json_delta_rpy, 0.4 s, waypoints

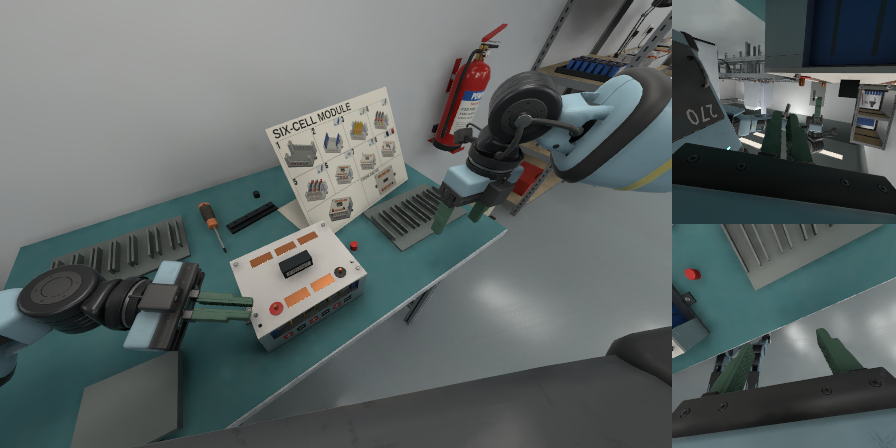R 450 -291 160, 0 0 -100, 21 -98 0, 80. L 340 103 148, -11 -97 -23, 97 -15 17, 8. Base. Head -9 47. Camera 186 -12 477, 67 -10 -73, -15 -99 0

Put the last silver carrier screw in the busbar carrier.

{"right": {"position": {"x": -0.1, "y": -0.2, "z": -0.1}}, "left": {"position": {"x": -3.9, "y": -7.4, "z": -25.0}, "rotation": {"roll": -2.1, "pitch": 10.2, "yaw": 1.7}, "grip": 0.00}, "base": {"forward": 0.1, "left": 0.2, "turn_left": 0.0}}
